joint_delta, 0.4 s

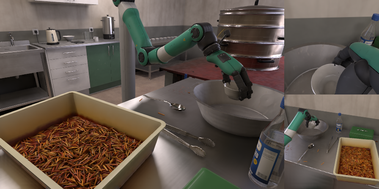R joints -36 34 87 3 -78 35, 663 490 135, -10 41 -91, 98 18 -2, 81, tips 21 9 153, 30 113 155, 6 107 154. Camera 1326 121 390, -92 0 -39, 0 100 1

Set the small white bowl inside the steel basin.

R489452437522645522485t500516499i500491501m500494499
